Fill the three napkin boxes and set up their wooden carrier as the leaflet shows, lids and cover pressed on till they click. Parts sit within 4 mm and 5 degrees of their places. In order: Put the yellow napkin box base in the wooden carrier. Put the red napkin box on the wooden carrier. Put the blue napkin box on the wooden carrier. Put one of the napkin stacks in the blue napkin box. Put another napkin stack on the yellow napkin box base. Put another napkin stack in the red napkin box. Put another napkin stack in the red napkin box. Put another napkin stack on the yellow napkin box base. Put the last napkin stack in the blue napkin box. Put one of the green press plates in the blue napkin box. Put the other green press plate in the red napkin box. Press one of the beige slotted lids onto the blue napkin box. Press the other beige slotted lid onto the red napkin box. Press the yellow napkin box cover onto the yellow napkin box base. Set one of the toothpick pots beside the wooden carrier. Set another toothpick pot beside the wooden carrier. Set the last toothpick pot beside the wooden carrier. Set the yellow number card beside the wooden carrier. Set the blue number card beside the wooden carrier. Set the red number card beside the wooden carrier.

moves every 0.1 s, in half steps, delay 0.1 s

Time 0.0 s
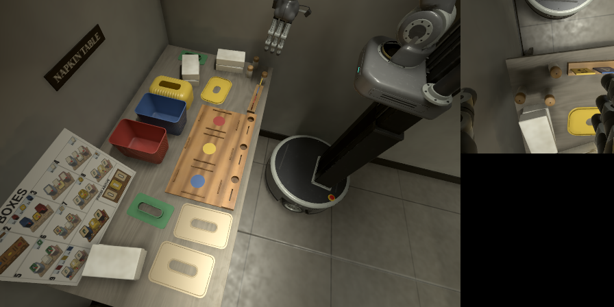C561 R568650492500600501459501409153t500408676i530590678m500590678r470590678e618504455

hold
B500500502
B501500509
B503500518
B505500528
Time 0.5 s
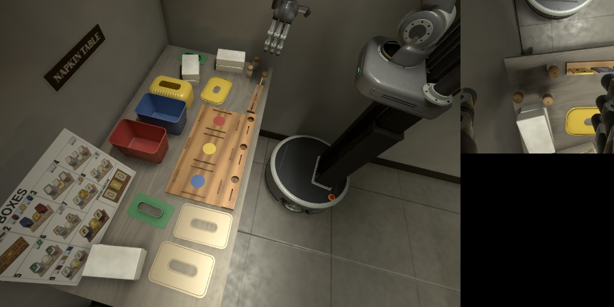C561 R565650490500600501461501408153t500408676i530590678m500590678r470590678e617504454

R498500499 B506500536
B507500544
R500500497 B508500551
B509500557
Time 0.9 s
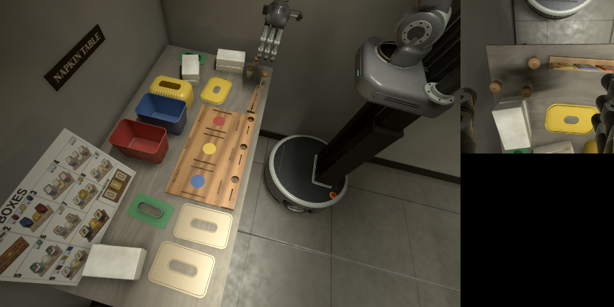C561 R553650476500600501474501404153t500408676i530590678m500590678r470590678e608504448

R498500499 B510501563
B511501569
B511501573
B512501576
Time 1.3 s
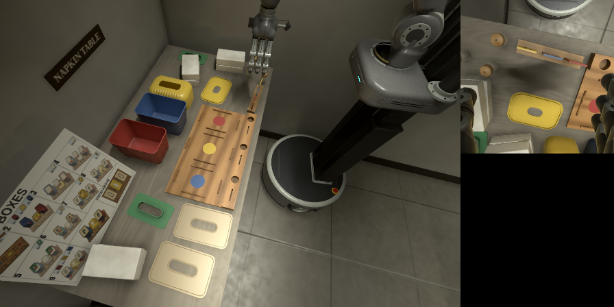C561 R539650455500600501492501400153t500408676i530590678m500590678r470590678e600504439

B512501578
B512501579
B513501580
B513501579
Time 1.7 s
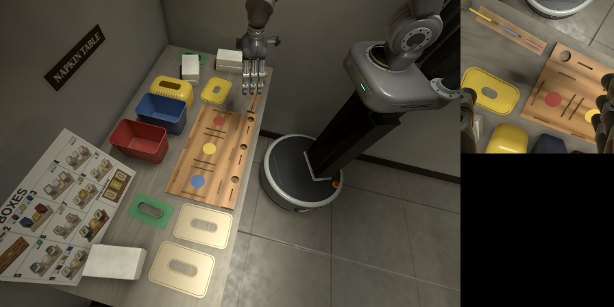C561 R527650423500600501516501401153t500408676i530590678m500590678r470590678e591504423

B512501577
B511501574
B511501570
B511501565
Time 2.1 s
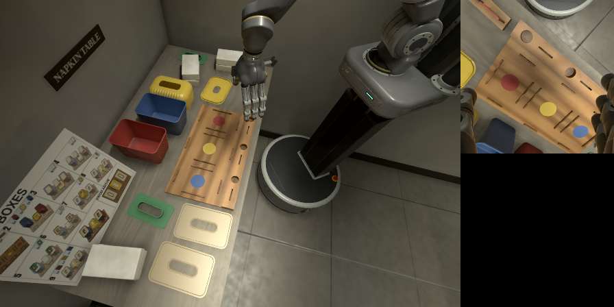C561 R523650387499600501541501409153t500408676i530590678m500590678r470590678e584504401

B510501560
B508501553
B507501546
B506501539
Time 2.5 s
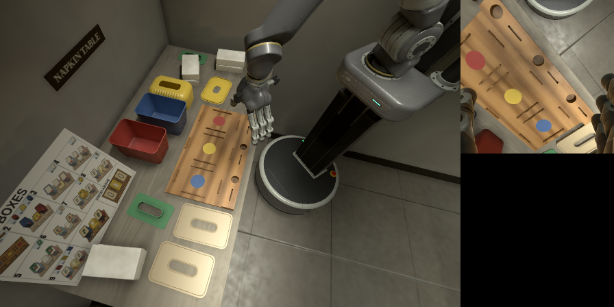C561 R526650363499600501556501417153t500408676i530590678m500590678r470590678e583504387

R499500502 B505501531
B503501522
B502500513
R500500503 B502500505
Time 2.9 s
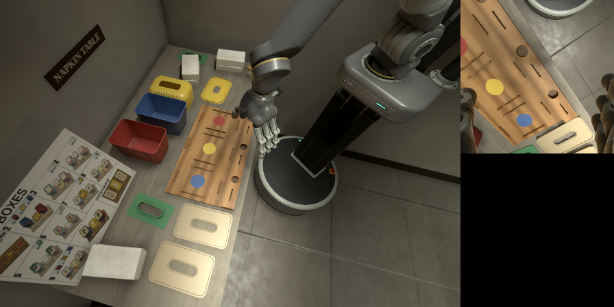C561 R528650354499600501562501421153t500408676i530590678m500590678r470590678e584504382

B509500501
B521500500
B534500498
R495502496 B546500497
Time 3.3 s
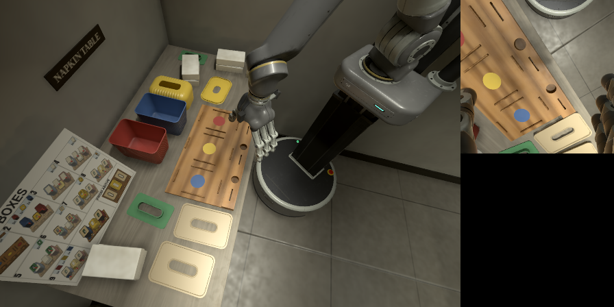C561 R522650348499600501562501422153t500408676i530590678m500590678r470590678e577504376

B554500497
B558500498
B559500498
B556500498
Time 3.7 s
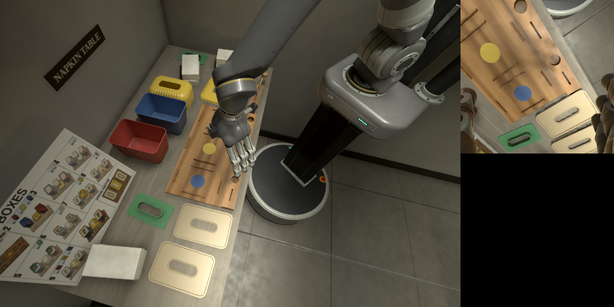C561 R501650333499600501562501421153t500408676i530590678m500590678r470590678e557504361

B549500499
B539500500
B527500500
B513500500
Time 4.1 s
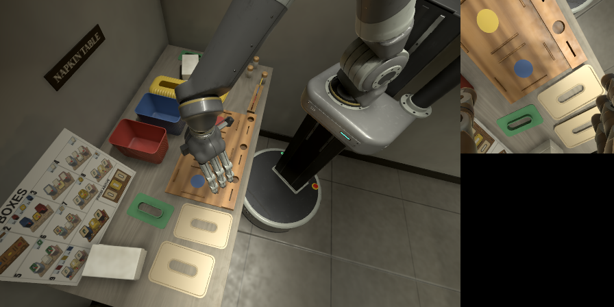C561 R488651322499600501562501421153t500408676i530590678m500590678r470590678e545504352

B504500497
B502500491
B503500481
R497502500 B505500470
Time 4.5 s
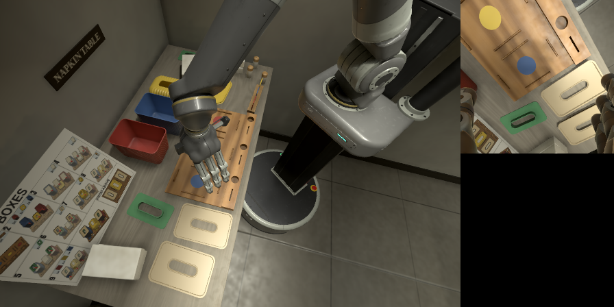C561 R484650325499600501559501419153t500408676i530590678m500590678r470590678e541504351

B508500460
B509500451
R499500502 B510499443
B512499436
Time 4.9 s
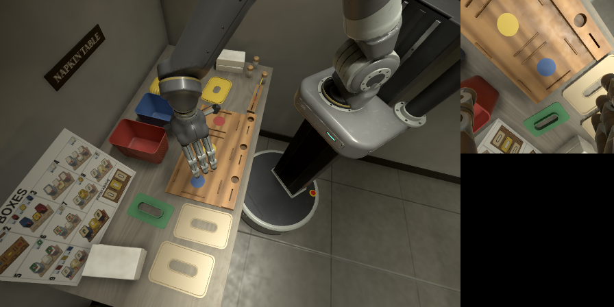C561 R475650342499600501547501412153t500408676i530590678m500590678r470590678e535504359

B513499431
B514499427
B515499424
B515499421
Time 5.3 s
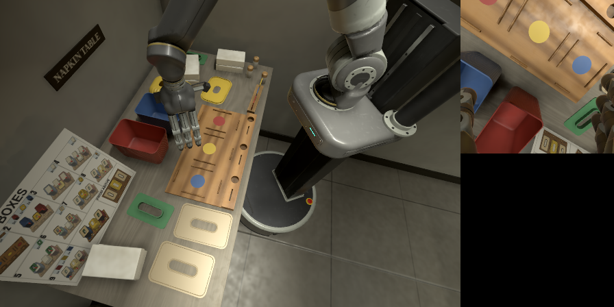C561 R465650369500600501526501403153t500408676i530590678m500590678r470590678e528504372

R499500502 B514499421
B514499422
B514499425
B514499428
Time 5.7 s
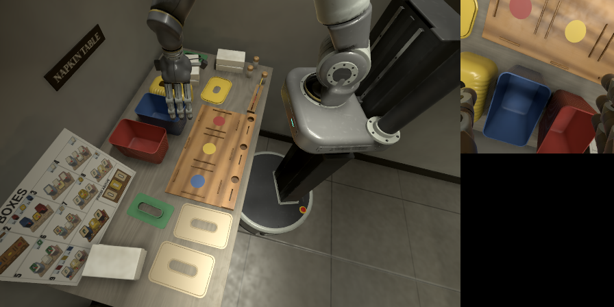C561 R462650399500600501502501400153t500408676i530590678m500590678r470590678e524504388

B513499433
B512499439
R501500498 B510499446
B508499455
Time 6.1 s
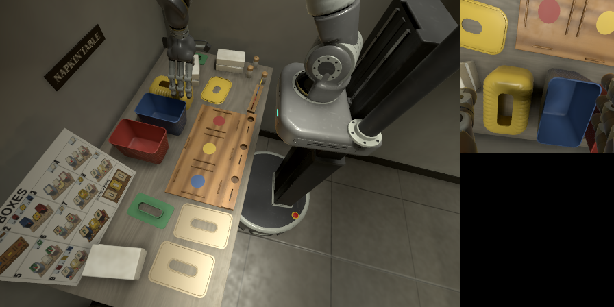C561 R465650424500600501483501401153t500408676i530590678m500590678r470590678e523504401

B507500464
B505500474
R498500499 B503500483
R500498497 B502500492
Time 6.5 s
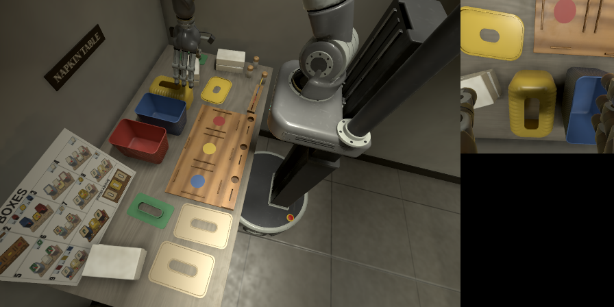C561 R468651434500600501475501403153t500408676i530590678m500590678r470590678e524504406

R500498497
hold
hold
hold
R503500503500506500500t500507500i500493500m500493500r500493500
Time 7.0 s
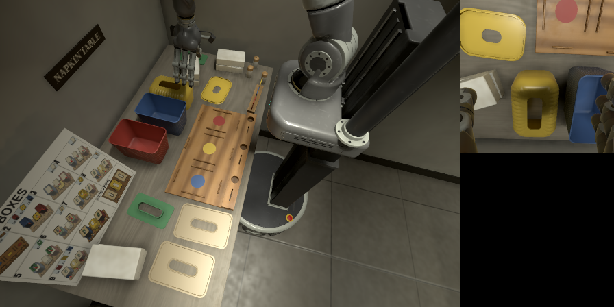C561 R468650434500600501474501403153t500408676i530590678m500590678r470590678e524504406

R506500508500514500500t500509501i500496501m500496501r500496501
R512500513500520500500t500506502
R515500516500526500500t500500499i500498499m500498499r500498499
R517500520500532500500t500501499i500497499m500497499r500497499
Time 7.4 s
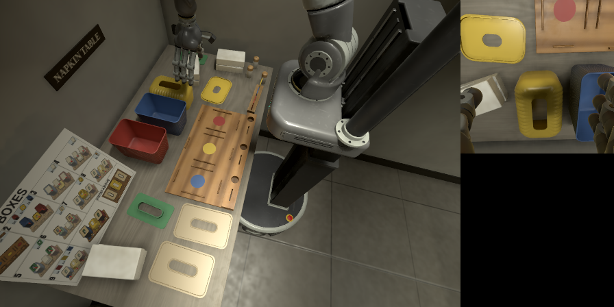C561 R469650436500600501463501407148t500415677i530586679m500586679r470586679e524503406

R519500521500534500500i500497499m500497499r500497499
R520500523500534500500t500503499i500496500m500496500r500496500
R520500523500534500500i500496500m500496500r500496500
R520500523500536500500t500502500i500499500m500499500r500499500
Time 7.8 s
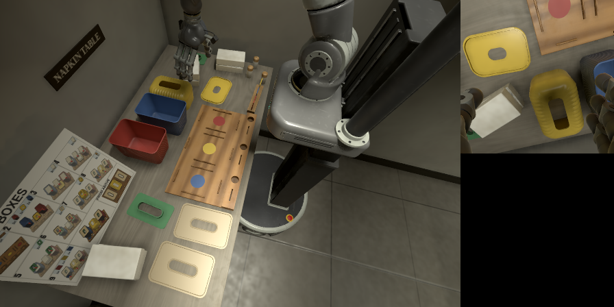C561 R473650441501600501440501420140t500417676i530580678m500580678r470580678e525503407

R520502520500536500500t500508502i500496501m500496501r500496501
R520502520500534500500t500501500i500499500m500499500r500499500
R519500521500534500500t500504501i500497500m500497500r500497500
R520500523501534498500t500497499i500501499m500501499r500501499
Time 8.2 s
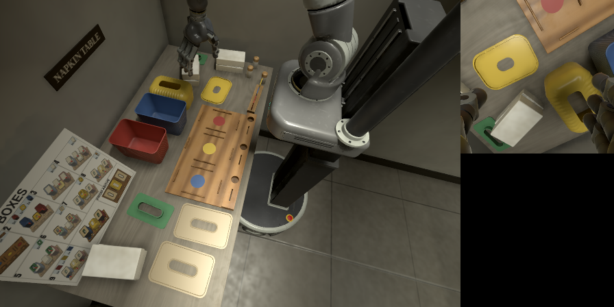C561 R477651446501600501420501440133t500421677i530577679m500577679r470577679e525503407

R520500523501534498500t500498499
R521500521500534500500
R520500520500536500500
R520500520500536500500
